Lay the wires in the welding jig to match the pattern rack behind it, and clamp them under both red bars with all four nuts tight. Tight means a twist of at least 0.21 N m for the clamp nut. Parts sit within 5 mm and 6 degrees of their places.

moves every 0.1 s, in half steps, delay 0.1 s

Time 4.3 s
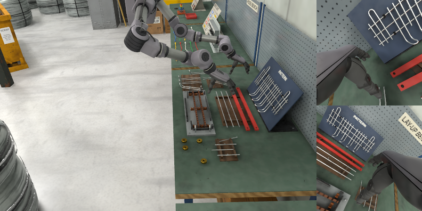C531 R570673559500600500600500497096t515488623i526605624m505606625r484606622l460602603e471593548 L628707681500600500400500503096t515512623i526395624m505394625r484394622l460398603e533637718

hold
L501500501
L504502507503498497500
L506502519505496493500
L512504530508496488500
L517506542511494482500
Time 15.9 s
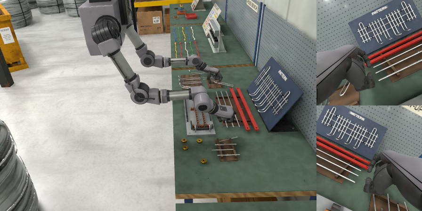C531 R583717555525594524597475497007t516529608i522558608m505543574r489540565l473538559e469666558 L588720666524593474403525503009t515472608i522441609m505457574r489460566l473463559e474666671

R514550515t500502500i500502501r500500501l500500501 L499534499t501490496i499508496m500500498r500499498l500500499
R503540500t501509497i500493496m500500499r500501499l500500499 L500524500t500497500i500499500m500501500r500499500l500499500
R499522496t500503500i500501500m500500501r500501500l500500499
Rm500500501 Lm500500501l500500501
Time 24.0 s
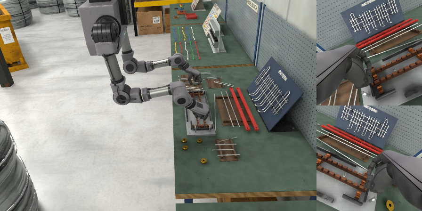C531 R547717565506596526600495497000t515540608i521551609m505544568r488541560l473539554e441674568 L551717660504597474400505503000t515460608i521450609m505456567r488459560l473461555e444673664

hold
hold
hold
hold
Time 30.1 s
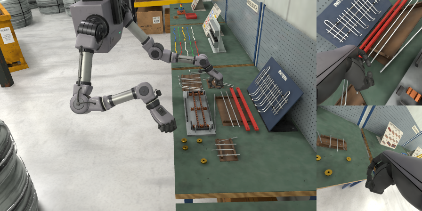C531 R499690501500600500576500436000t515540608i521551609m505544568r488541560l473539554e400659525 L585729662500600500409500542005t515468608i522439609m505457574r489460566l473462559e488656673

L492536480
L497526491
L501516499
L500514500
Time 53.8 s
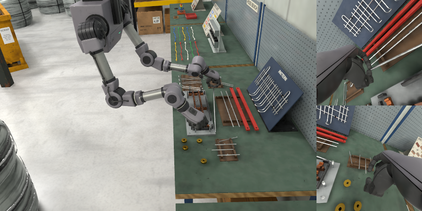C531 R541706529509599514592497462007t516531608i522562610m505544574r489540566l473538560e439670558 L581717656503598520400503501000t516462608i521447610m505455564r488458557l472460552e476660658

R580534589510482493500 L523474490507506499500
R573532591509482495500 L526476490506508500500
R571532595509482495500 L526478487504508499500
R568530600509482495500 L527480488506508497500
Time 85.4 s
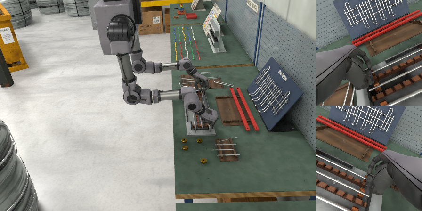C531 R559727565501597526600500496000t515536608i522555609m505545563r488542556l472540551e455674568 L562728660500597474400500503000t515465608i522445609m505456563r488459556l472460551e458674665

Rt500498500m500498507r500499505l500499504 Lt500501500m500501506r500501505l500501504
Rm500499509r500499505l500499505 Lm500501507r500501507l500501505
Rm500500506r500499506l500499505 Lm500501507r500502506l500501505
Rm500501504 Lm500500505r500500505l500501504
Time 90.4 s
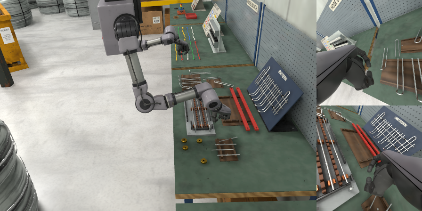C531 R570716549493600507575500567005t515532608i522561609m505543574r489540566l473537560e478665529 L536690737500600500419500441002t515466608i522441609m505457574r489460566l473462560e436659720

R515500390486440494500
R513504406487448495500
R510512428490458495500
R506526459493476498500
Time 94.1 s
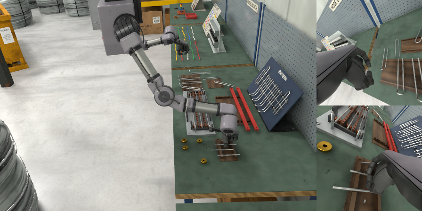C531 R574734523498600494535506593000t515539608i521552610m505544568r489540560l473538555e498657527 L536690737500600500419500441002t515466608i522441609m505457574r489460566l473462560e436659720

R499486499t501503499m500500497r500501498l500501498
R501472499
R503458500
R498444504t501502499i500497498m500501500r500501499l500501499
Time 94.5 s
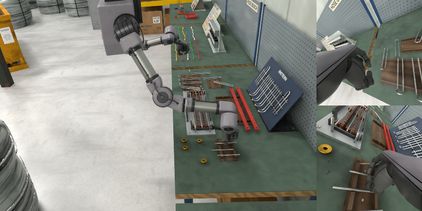C531 R574729523498600494535507593000t515539608i521552610m505544565r488541558l473538553e495657525 L536690737500600500419500441002t515466608i522441609m505457574r489460566l473462560e436659720

R491430511m500500501r500501501l500501500
R477436535m500500502l500500501
R461458566r500500502
R444484593
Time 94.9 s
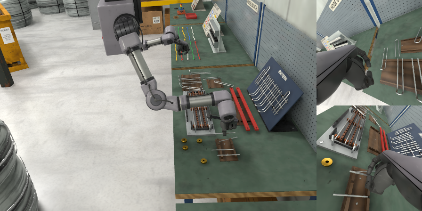C531 R569716530498600493535507593000t516538608i521552610m505544567r488542559l473539554e485659521 L536690737500600500419500441002t515466608i522441609m505457574r489460566l473462560e436659720

R436496608
R432500612t501503499r500500499
R434502611i500496497m500500499l500501499
R444512596m500501498r500500498
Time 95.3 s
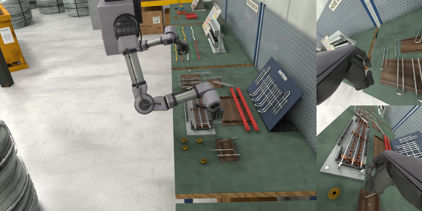C531 R555716553498600493535507593000t516538608i521552610m505544567r488542559l473539554e470668532 L536690737500600500419500441002t515466608i522441609m505457574r489460566l473462560e436659720

R458532572500500503500
R476548542l500500499
R491552517t501502499i500497498
R497542503m500499501r500500501l500500501
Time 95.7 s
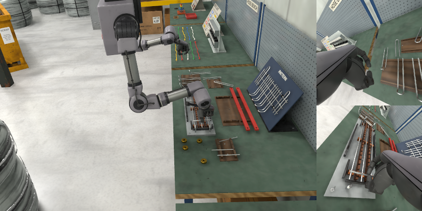C531 R549725563497600493535507593000t516538608i521552610m505545565r488542558l472539552e464672544 L536690737500600500419500441002t515466608i522441609m505457574r489460566l473462560e436659720

R500518500m500499502r500500502l500499502
hold
R501500499m500500502
hold
R501502499
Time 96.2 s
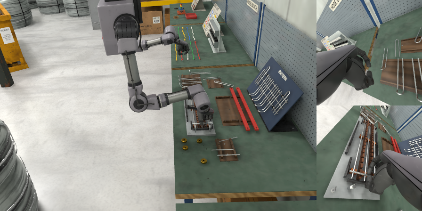C531 R549727563497600493535507593000t516538608i521552610m505544567r488542560l473539554e464672545 L536690737500600500419500441002t515466608i522441609m505457574r489460566l473462560e436659720

R503506500
R503510500
R503512500
R500512500
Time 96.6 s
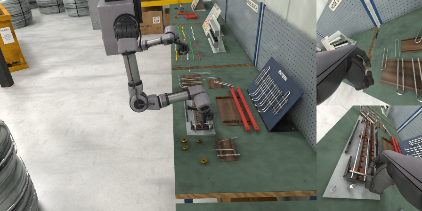C531 R549729563497600493535507593000t516538608i521552610m505544568r488542560l473538554e465672545 L536690737500600500419500441002t515466608i522441609m505457574r489460566l473462560e436659720

R500510500
R500510500
R500508500
Rt500501500i500498499
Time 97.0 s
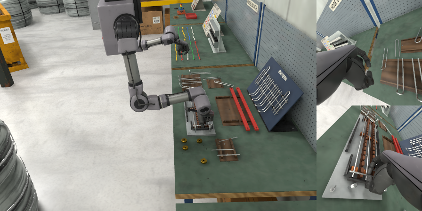C531 R549731563497600493535507593000t516538608i521552610m505544568r488542560l473538554e465672546 L536690737500600500419500441002t515466608i522441609m505457574r489460566l473462560e436659720

Ri500499500
Rt500499500i500501500
hold
Rt500498500i500501500
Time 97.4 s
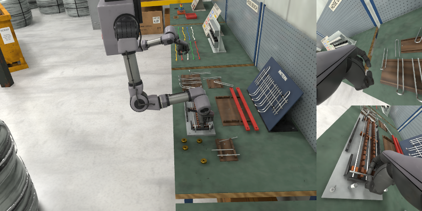C531 R549731563497600493535507593000t516538608i521553610m505544568r488542560l473538554e465672546 L536690737500600500419500441002t515466608i522441609m505457574r489460566l473462560e436659720

Rt500498500i500502500
Rt500497500i500504500
Rt500498500
Rt500499500i500504500m500500503r500499503l500499502
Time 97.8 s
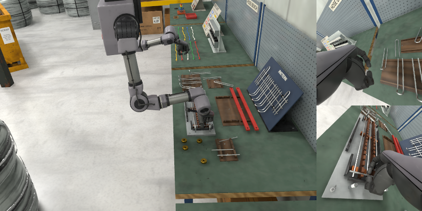C531 R549731563497600493535507593000t516535608i522556610m505544568r488542560l473538554e465672546 L536690737500600500419500441002t515466608i522441609m505457574r489460566l473462560e436659720

Ri500502500m500500504r500499504l500499504
Rm500500505r500499505
Rl500500503
Rm500500502
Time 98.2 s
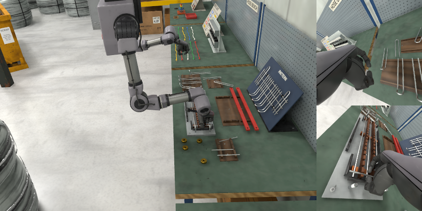C531 R549731563497600493535507593002t516535608i522558610m505544572r489540564l473538558e465672546 L536690737500600500419500441002t515466608i522441609m505457574r489460566l473462560e436659720

Rm500500501r500500501
hold
R500498500m500500501
R500490500
R500478500
R501462499
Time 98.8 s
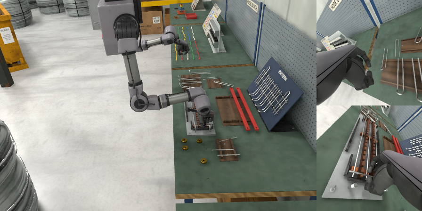C531 R549729563497600493535507593001t516535608i522558610m505544574r489540566l473538559e465672545 L536690737500600500419500441002t515466608i522441609m505457574r489460566l473462560e436659720

R501448499t500498500i500502500
R500442500
R499444501i500502500
R500466500t500499500
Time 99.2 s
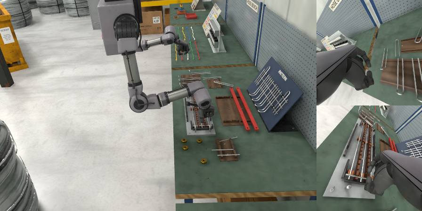C531 R549718563498600493535507593004t515533608i522560610m505544574r489540566l473538559e465672542 L536690737500600500419500441002t515466608i522441609m505457574r489460566l473462560e436659720

hold
hold
hold
B504502500
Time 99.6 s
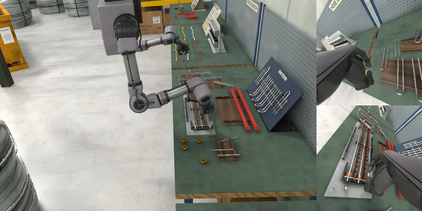C531 R549716563497600493535507593005t515533608i522560610m505544574r489540566l473538559e465672542 L536690737500600500419500441002t515466608i522441609m505457574r489460566l473462560e436659720

B514507500
B528513500
B541519500
B548522500
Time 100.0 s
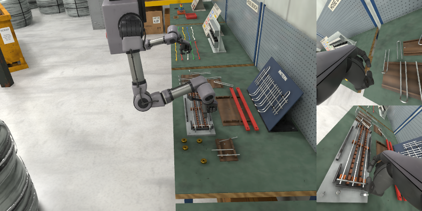C531 R559716569497600493535507593005t515533608i522560610m505544574r489540566l473538559e475671548 L546690743500600500419500441002t515466608i522441609m505457574r489460566l473462560e446659726

B548522500
B540519500
B529514500
B514506500
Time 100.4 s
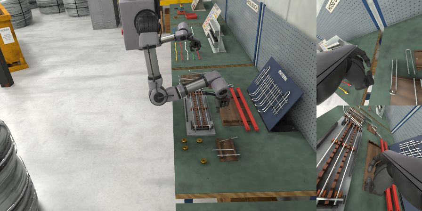C531 R576716580497600494535507593005t515533608i522560610m505544574r489540566l473538559e492672558 L563689753500600500419500441002t515466608i522441609m505457574r489460566l473462560e462659736

hold
hold
hold
hold
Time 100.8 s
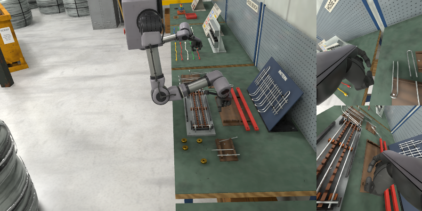C531 R576716579497600493535507593005t515533608i522560610m505544574r489540566l473538559e492672558 L563690753500600500419500441002t515466608i522441609m505457574r489460566l473462560e463659736

hold
hold
R498500480
R497500456
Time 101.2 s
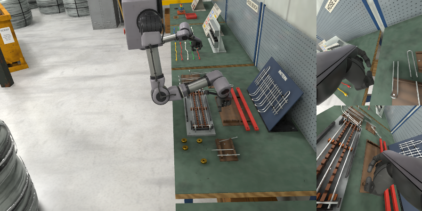C531 R576716578497600493535507593005t515533608i522560610m505544574r489540566l473538559e492671556 L563689753500600500419500441002t515466608i522441609m505457574r489460566l473462560e463659736

R497500429
R495500412
R494500396
R493500381
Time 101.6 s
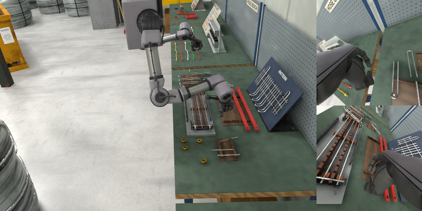C531 R576716560497600493535507593005t515533608i522560610m505544574r489540566l473538559e491663536 L563690753500600500419500441002t515466608i522441609m505457574r489460566l473462560e463659736

R493500378
R493500378
R493500381500500497500
R493500381
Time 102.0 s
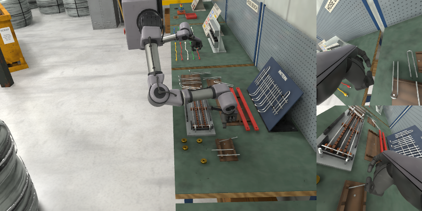C531 R575716535498600494535507593005t515533608i522560610m505544574r489540566l473538559e491647516 L563690753500600500419500441002t515466608i522441609m505457574r489460566l473462560e463659736

R493500378
R493502384
R494506396
R496512416
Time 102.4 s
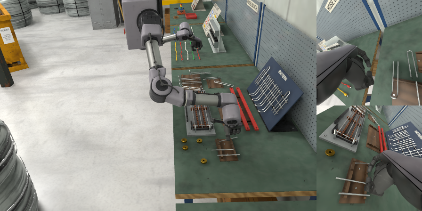C531 R573716510499600494535506593005t515533608i522560610m505544574r489540566l473538559e496638509 L563690753500600500419500441002t515466608i522441609m505457574r489460566l473462560e463659736

R498524450
R499536482
R500528500
hold
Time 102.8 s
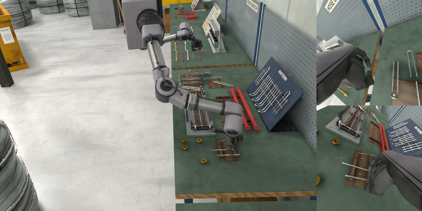C531 R573722503498600494535506593005t515533608i522560610m505544574r489540566l473538559e501641512 L563690753500600500419500441002t515466608i522441609m505457574r489460566l473462560e463659736

hold
hold
R499518501
R497536500
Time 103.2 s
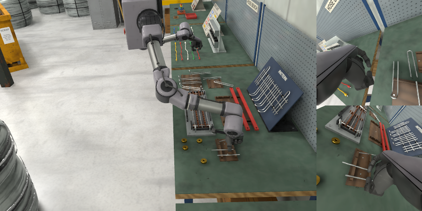C531 R573723503498600493535507593005t515533608i522560610m505544574r489540566l473538559e501642513 L563690753500600500419500441002t515466608i522441609m505457574r489460566l473462560e463659736

R499546501
R499544501
R500532500
R500522500
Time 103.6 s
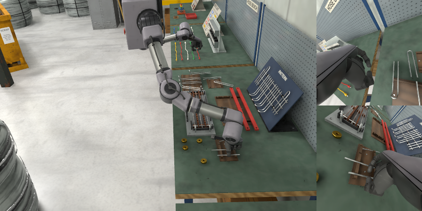C531 R573732503498600494535506593005t515533608i522560610m505544574r489540566l473538559e506647518 L563690753500600500419500441002t515466608i522441609m505457574r489460566l473462560e463659736

R500514500
R499512499
hold
hold
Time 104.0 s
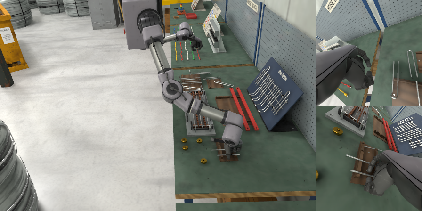C531 R573734503498600493535507593005t515533608i522560610m505544574r489540566l473538559e507648520 L563690753500600500419500441002t515466608i522441609m505457574r489460566l473462560e463659736

R500500500
hold
Rt500502500i500498500
Rt500505500i500495500
hold
Rt500504500i500495500
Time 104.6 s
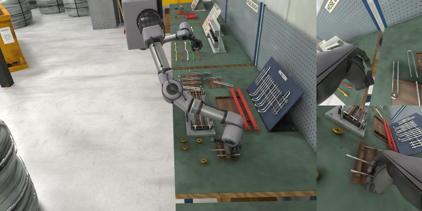C531 R573734503498600493535507593000t515536608i522557610m505544574r489540566l473538559e507648520 L563690753500600500419500441002t515466608i522441609m505457574r489460566l473462560e463659736

Rt500503500i500495500
Ri500495500
Rt500503500i500498500
R500500500t500499500i500499499
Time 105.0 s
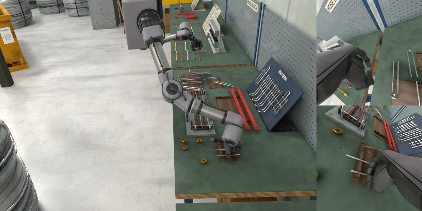C531 R573734503498600493535507593000t515539608i521553610m505544574r489540566l473538559e507648520 L563690753500600500419500441002t515466608i522441609m505457574r489460566l473462560e463659736

Rt501502498i500497497m500500498r500500499l500500499
Rt501503498i500496497m500500497r500500497l500500497
Ri500495498m500500497
Rm500500497r500500497
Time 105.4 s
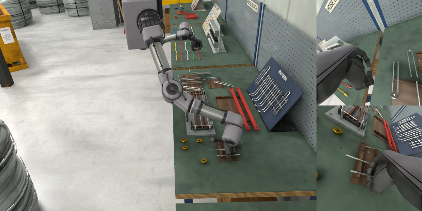C531 R573734503498600493535507593000t516539608i521553609m505544572r489540563l473538557e507648520 L563690753500600500419500441002t515466608i522441609m505457574r489460566l473462560e463659736

Rm500500497r500500497l500500498
Rm500500497l500500498
Rt500502499i500497498m500500497r500500497l500500498
Ri500498498r500501498l500501499
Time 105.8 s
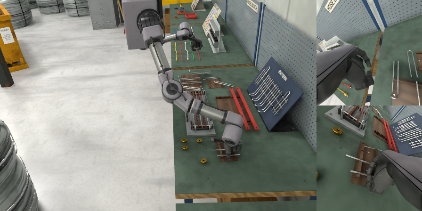C531 R573734503498600493535507593000t516539608i521552610m505544568r489540560l473538554e507648520 L563690753500600500419500441002t515466608i522441609m505457574r489460566l473462560e463659736

Rr500501499
R501496499r500501501
R501488499m500500501
R500474497
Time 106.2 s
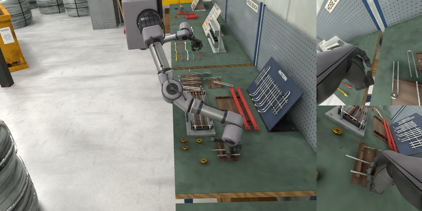C531 R573733503498600493535507593000t515539608i521553609m505544567r488542560l473539554e507647519 L563690753500600500419500441002t515466608i522441609m505457574r489460566l473462560e463659736

R499460499
R497446503
R497432508
R493436531
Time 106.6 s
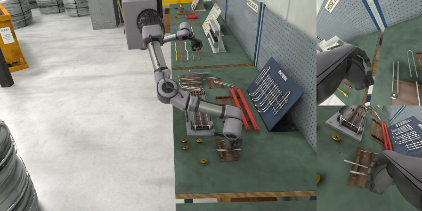C531 R572722504498600493535507593000t515539608i521552609m505544568r488542560l473539554e499641512 L563690753500600500419500441002t515466608i522441609m505457574r489460566l473462560e463659736

R485454566
R476478598i500497498
R473492615i500496498m500500499r500500499
R473498621t501503499m500500498l500501499
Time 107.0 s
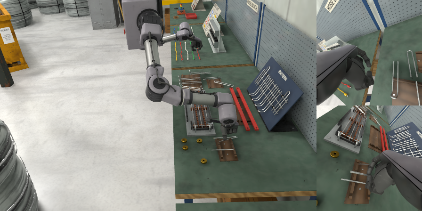C531 R568716522498600493535508593000t515539608i521552609m505544568r488542560l473539554e488636507 L563690753500600500419500441002t515466608i522441609m505457574r489460566l473462560e463659736

R471500619t501502500i500497499
R471500622i500498499
R473500621t501502499m500500501r500500501l500499501
R473500621501500501500
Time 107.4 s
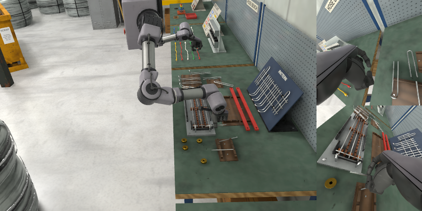C531 R562716548498600493535507593000t515539608i521552610m505544566r488542559l472539553e479646515 L563690753500600500419500441002t515466608i522441609m505457574r489460566l473462560e463659736

R473500621
R474500619
R474500622
R471500622
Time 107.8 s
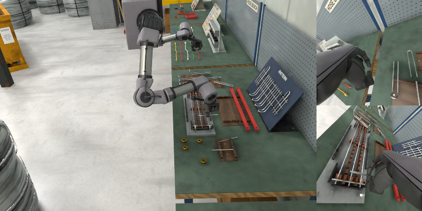C531 R556716573498600493535507593000t515538608i521552610m505544567r488542560l473538554e471665542 L563690753500600500419500441002t515466608i522441609m505457574r489460566l473462560e463659736

R473500621
R476512604
R485534572i500497498
R490550539
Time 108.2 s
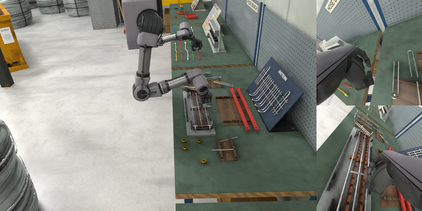C531 R550719594498600494535507593000t515538608i521552610m505544567r488542560l473538554e466672577 L563689753500600500419500441002t515466608i522441609m505457574r489460566l473462560e463659736

R497550514500500500500i500498499
R500538503
R500520500
hold
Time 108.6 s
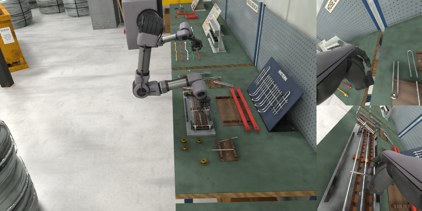C531 R550727596498600494535507593000t515538608i521552610m505544567r488542560l473538554e466672580 L563690753500600500419500441002t515466608i522441609m505457574r489460566l473462560e463659736

R500500500
hold
Rm500500501
hold
R499504499500502500500
R499510499
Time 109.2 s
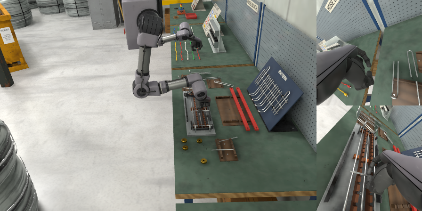C531 R550727596498600494536507593000t515538608i521552610m505544568r488542560l473538554e466672580 L563690753500600500419500441002t515466608i522441609m505457574r489460566l473462560e463659736

R497512500500502500500
R499510501500502500500
R500510500
R500512500
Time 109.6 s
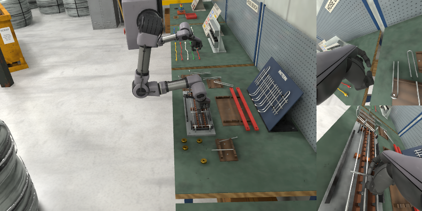C531 R550730596497600494537507593000t515538608i521552610m505544568r488542560l473538554e466672580 L563690753500600500419500441002t515466608i522441609m505457574r489460566l473462560e463659736

R500510500
hold
Rt500501499i500499499
Rt500501500i500499500
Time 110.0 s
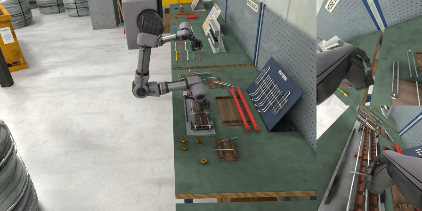C531 R550731596497600494537507593000t515538608i521552610m505544568r488542560l473538554e466672580 L563690753500600500419500441002t515466608i522441609m505457574r489460566l473462560e463659736

Rt500499500i500501500
hold
Rt500498500i500501500
Rt500498500i500502500
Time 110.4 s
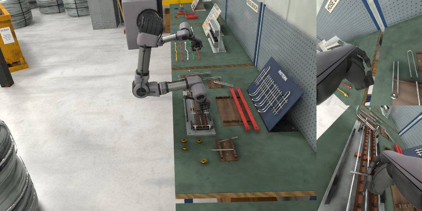C531 R550731596498600494537507593000t515537608i521554610m505544568r488542560l473538554e466672580 L563690753500600500419500441002t515466608i522441609m505457574r489460566l473462560e463659736

Rt500497500i500503500
Rt500498500i500504500m500500501r500500501l500500501
Rt500499500m500500503r500499502l500500502
Ri500502500m500500502r500499502
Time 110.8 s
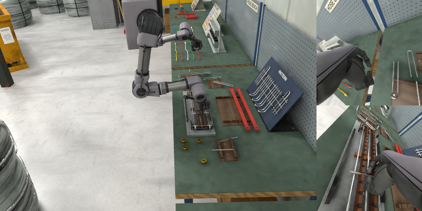C531 R550731596498600494537507593000t515535608i522557610m505544569r488541561l473538555e466672580 L563690753500600500419500441002t515466608i522441609m505457574r489460566l473462560e463659736

hold
hold
R500490500
R500478500
R500462500m500500502r500500502l500499501
